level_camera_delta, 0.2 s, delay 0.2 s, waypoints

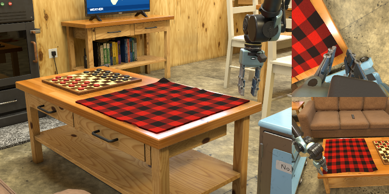R 389 403 1480, -7 100 1, 100 7 -3, 36. Camera 903, -1 27 96, 100 3 0

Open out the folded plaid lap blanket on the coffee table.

R497531497500500500490
